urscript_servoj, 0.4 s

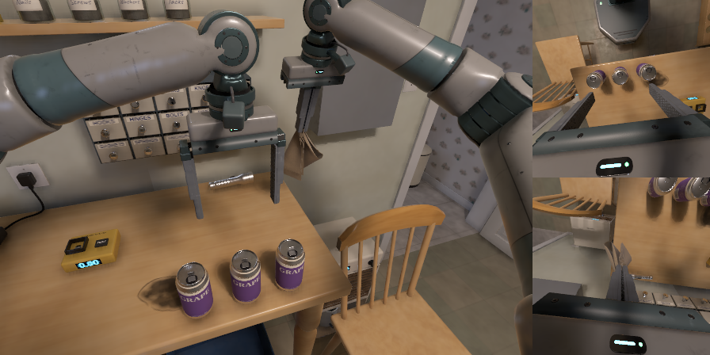R joints 103 42 -76 86 87 -102 44, 708 -300 1198, 26 0 -97, 0 100 0, 3. L joints 104 4 -78 92 105 -102 91, 514 -94 1155, 0 0 -100, 0 100 0, 128. Torso joints 714. Camera 141 -29 1458, 79 -25 -56, -30 -95 0
servoj([1.8009, 0.7276, -1.3280, 1.4935, 1.5240, -1.7867, 0.7619]) # right
rq_move(250) # right
servoj([1.8170, 0.0681, -1.3691, 1.6134, 1.8282, -1.7729, 1.5958]) # left
rq_move(0) # left
set_torso([0.714])

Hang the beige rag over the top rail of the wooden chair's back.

servoj([1.7677, 0.6701, -1.3408, 1.4574, 1.4915, -1.7524, 0.7912]) # right
rq_move(255) # right
servoj([1.8163, 0.0694, -1.3691, 1.6130, 1.8279, -1.7728, 1.5941]) # left
